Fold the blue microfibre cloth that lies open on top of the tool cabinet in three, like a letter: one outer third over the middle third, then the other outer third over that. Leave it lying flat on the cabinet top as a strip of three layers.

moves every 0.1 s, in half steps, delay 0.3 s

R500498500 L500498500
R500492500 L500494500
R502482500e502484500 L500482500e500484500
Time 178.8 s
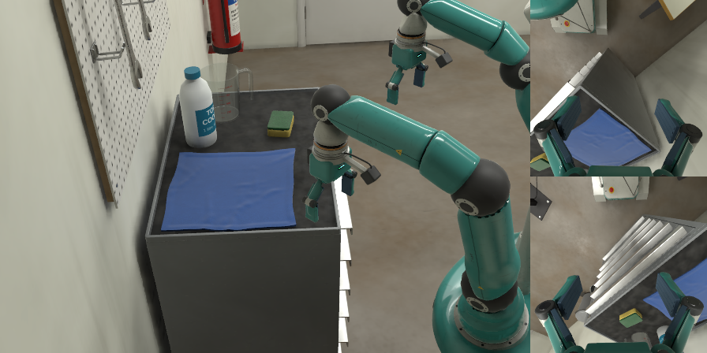C537 R572690573500600500429500430096e632669559 L520702487500600500429500430096e577662447

R502468498e506464499 L502466498e502466498
R502452498e498458500 L502454498e500458500
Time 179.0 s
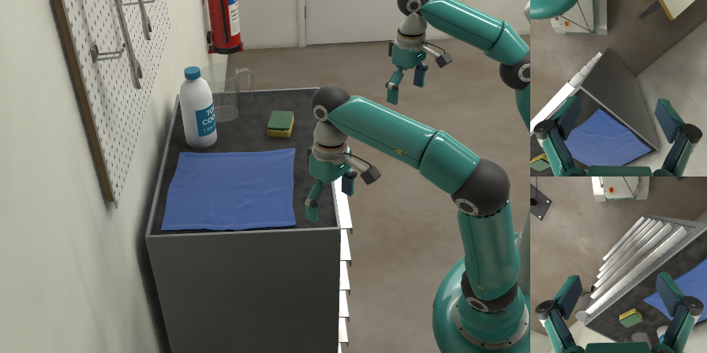C537 R572690573500600500429500430096e632669559 L520702487500600500429500430096e577662447

R500444498e490462499 L502446500e498458502
R498448500e494460499 L500448500e498458502
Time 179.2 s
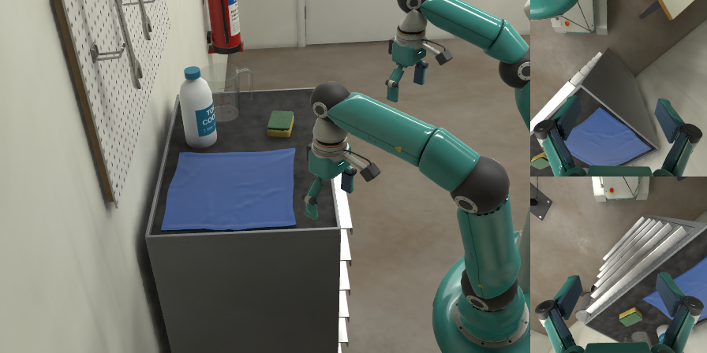C537 R572689573500600500429500429096e632668559 L520701487500600500429500430096e577661448

R500454500e500458500 L500454500e500458500
R502456500e502458500 L502456500e500458500
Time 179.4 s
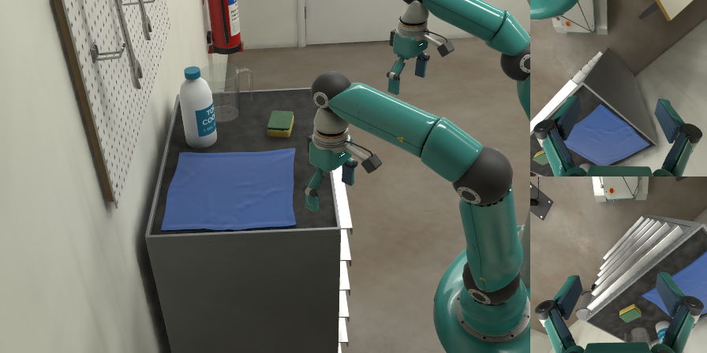C537 R573682573500600500429500430096e632663559 L520694487500600500429500430096e577657447

R502454500e502458500 L502454500e500458500
R500456500e500458500 L500456498e500458500
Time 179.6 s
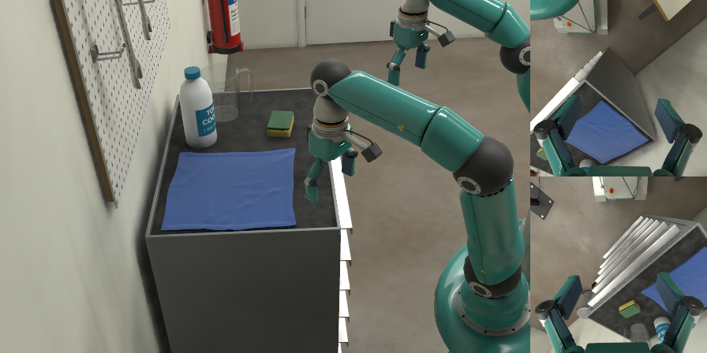C537 R572677573500600500429500430096e631659558 L520689487500600500429500430096e577652448

R500458500e502458500 L500460498e500458500
R500466500e508456501 L500468500e502460498
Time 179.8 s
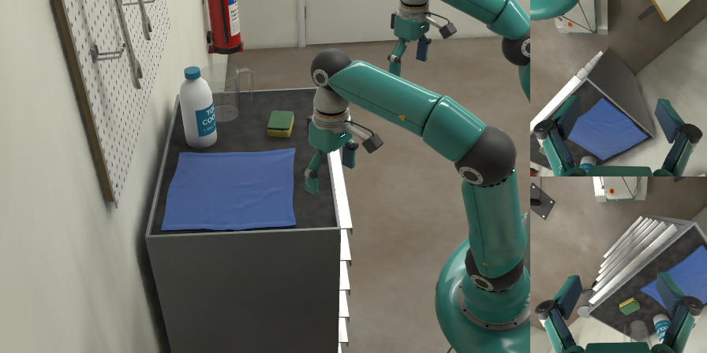C537 R573672573500600500429500430096e631654558 L520684487500600500429500430096e577647448

R500480500e512466502 L500480500e502470498
hold
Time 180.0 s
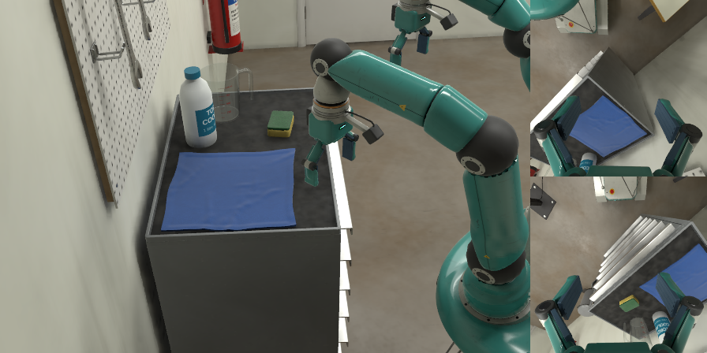C537 R572667573500600500429500430096e631649558 L520679487500600500429500430096e577642448

hold
hold
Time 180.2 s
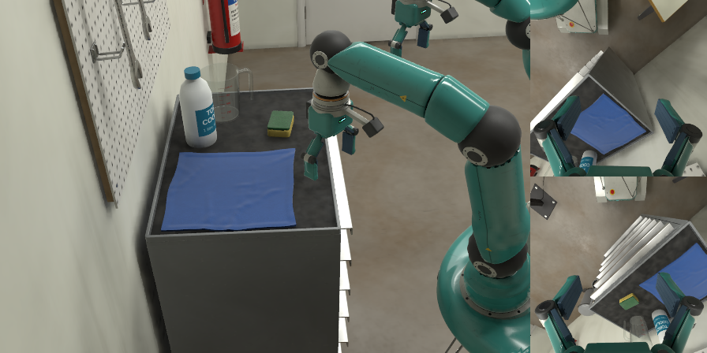C537 R572664573500600500429500429096e631645559 L520676487500600500429500430096e577638448

hold
R502496498 L502496500
